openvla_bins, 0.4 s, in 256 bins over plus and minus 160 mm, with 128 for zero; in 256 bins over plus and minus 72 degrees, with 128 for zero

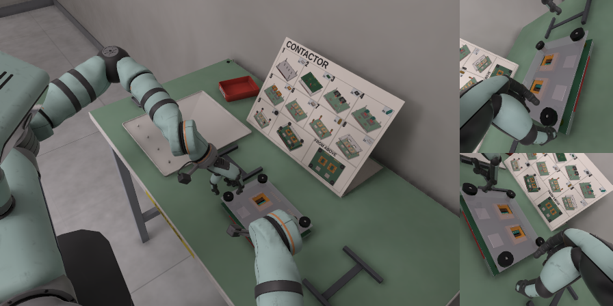R 107 194 771, -5 68 73, 55 -60 59, 27, tips 13 12 104, 12 66 105, 5 37 62. L -5 99 915, 0 71 70, -100 2 -2, 27, tips 12 -12 104, 13 -66 105, 5 -37 63. Base. Camera 1647, 0 -71 -70

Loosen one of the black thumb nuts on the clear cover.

116 112 140 124 127 120 86 128 128 128 128 128 128 128 128 128 128 128 128 128 128 128 85 128 128 128 128 128 128 128 128 128 128 128 128
